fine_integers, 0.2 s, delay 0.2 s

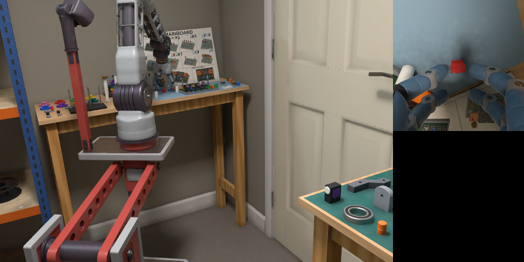R 792 -3 881, 39 10 -92, -5 99 9, 26, tips 18 -21 147, 18 21 146, -18 22 146, -18 -22 146. Base. Camera -1072 -509 1272, 93 18 -32, 17 -98 -6
79172,-315,88123,-376,27393,1350,2606,1823,-2088,14652,1842,2118,14641,-1842,2157,14645,-1842,-2160,14644,0,0,0

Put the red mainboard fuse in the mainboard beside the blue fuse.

79173,-323,87955,-394,27404,1356,1051,1823,-1224,14651,1842,1289,14646,-1842,1327,14649,-1842,-1334,14649,-11,-10,0
